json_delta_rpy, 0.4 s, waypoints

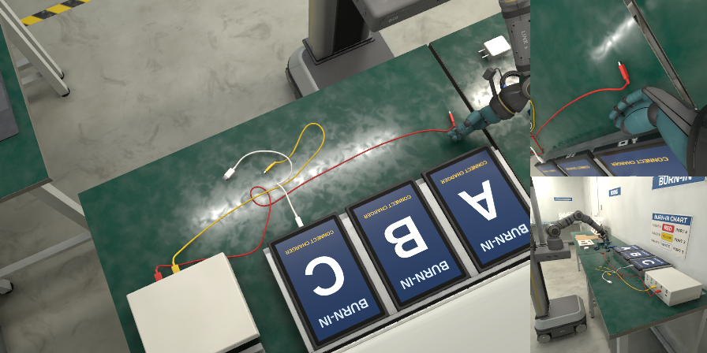R 537 -74 833, 9 -99 -15, -7 14 -99, 0, tips 14 47 97, 20 45 102, 4 39 98. Base. Camera 877 -634 2081, -33 7 -94, 40 91 -7

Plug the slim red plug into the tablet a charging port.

{"arm": {"position": {"x": -23.9, "y": 17.3, "z": 19.7}, "rotation": {"roll": 29.5, "pitch": 1.3, "yaw": -7.9}, "grip": 0.30, "thumb": {"thumb_x": -1.2, "thumb_y": -26.4, "thumb_z": 7.5}, "index": {"index_x": 1.0, "index_y": 13.0, "index_z": 3.0}, "middle": {"middle_x": 1.0, "middle_y": 19.0, "middle_z": 8.0}}}
